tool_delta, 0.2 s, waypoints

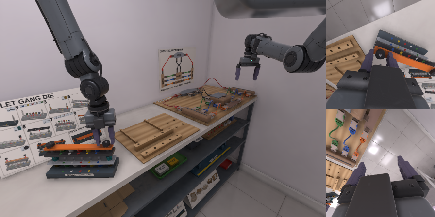R 501 232 962, 0 100 0, 100 0 -8, 94. L -225 349 501, 0 100 0, -98 0 -19, 40. Base. Camera 490, -1 40 92, 100 2 0

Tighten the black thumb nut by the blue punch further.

R500500500 L500500507500500498500 B500500500
